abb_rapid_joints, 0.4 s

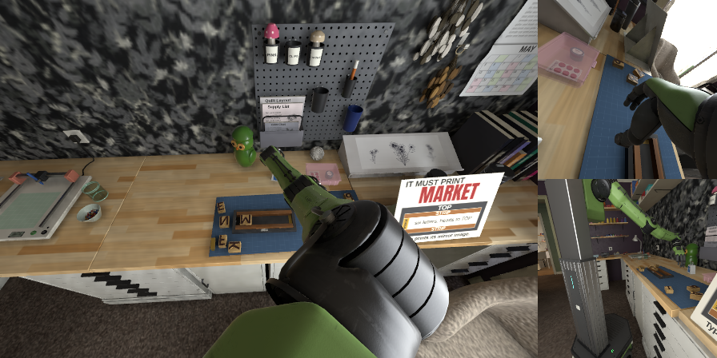R joints 30 33 39 -100 130, 389 -541 846, 0 0 -100, -90 -43 0, 58, tips 15 10 124, 24 83 125, 7 83 125, -10 40 66. Torso joints 824. Base. Head -48 50. Camera 102 -58 1574, 43 -48 -77, -74 -67 0
MoveAbsJ [30.4,32.6,39.2,-100.0,129.9], vmax, fine, tool0;
g_MoveTo 57.9;
Set_thumb [14.7,10.2,124.3];
Set_index [24.1,83.1,125.4];
Set_middle [6.7,83.1,125.3];
Set_ring [-9.9,40.4,65.7];
Set_torso [823.5];
Set_base [0.0,0.0,0.0];
Set_head [-48.0,49.9];

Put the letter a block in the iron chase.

MoveAbsJ [30.3,32.6,39.3,-100.0,130.0], vmax, fine, tool0;
g_MoveTo 58.3;
Set_thumb [14.8,9.9,124.3];
Set_index [24.1,83.3,125.4];
Set_middle [6.7,83.3,125.3];
Set_ring [-9.9,40.3,65.3];
Set_base [0.0,0.0,-13.5];
